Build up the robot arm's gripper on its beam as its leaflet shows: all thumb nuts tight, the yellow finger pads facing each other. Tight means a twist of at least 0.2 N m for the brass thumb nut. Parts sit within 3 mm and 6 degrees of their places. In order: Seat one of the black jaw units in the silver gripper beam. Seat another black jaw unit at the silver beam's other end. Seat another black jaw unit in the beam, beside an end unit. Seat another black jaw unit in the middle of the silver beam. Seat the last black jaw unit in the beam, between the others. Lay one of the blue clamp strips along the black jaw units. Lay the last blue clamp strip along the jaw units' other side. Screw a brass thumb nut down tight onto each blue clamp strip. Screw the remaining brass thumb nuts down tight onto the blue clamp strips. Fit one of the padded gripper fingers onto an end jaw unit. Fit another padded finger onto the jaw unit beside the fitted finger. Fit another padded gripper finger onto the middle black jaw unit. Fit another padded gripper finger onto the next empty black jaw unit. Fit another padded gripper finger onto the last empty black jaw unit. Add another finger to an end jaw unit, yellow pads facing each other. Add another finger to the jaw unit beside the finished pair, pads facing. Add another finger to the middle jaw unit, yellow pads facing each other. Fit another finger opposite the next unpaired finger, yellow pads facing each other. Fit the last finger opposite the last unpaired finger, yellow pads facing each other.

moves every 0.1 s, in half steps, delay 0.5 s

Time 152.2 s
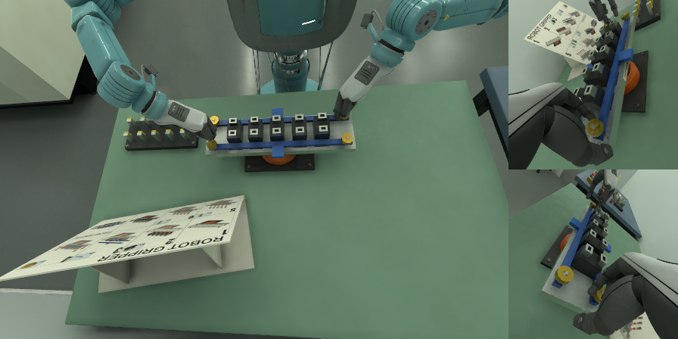C567 R445640329500600500596500472021t515520625i516569625m506543574e388590395 L537640342500600500572500569026t515480625i514421626m506456574e620606388

R472500497i500495500 L532500484
R474502509i501495500 L524502474
R478502519i501494500 L513502470
R487502530i502493499 L498500470i499497500
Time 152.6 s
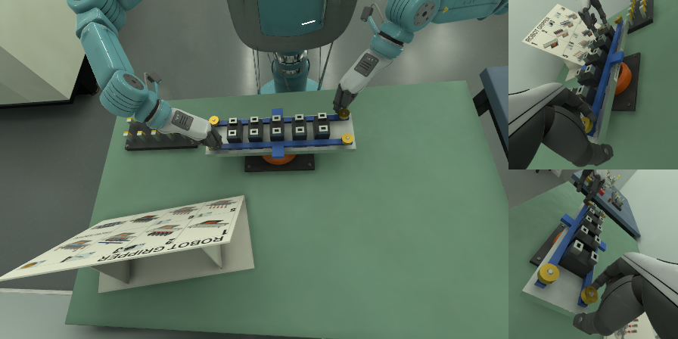C567 R446640322500600500596500472027t515520625i514580626m506543574e392590390 L538640347500600500572500569026t515480625i516422626m506456574e623605391

R498502531i502495500 L490500472i499495500
R514502531i502496500 L490500472i499493501
R522502525 L487498475i499491501
R528502514i501502500 L466498487
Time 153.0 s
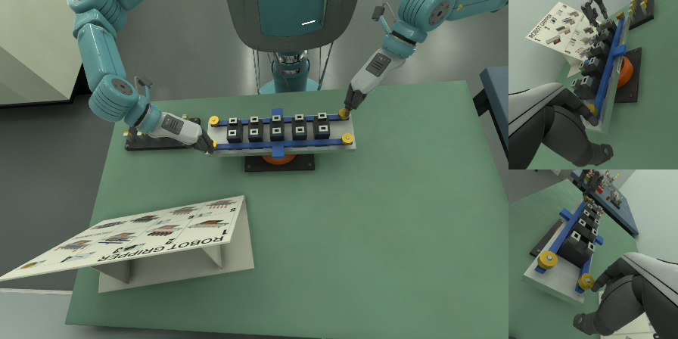C567 R441640321500600500596500472026t515520625i513579626m506543574e391591391 L544640346500600500572500569021t515480625i515431625m506456574e626604394

R530502504i500503500 L447500499501494502500i500499501
R529500502i499504501e507494490 L460502504506460508500
R529500500i499506501 L487502501512426517500i501502500
R527498477i499506501 L504500500510406524500
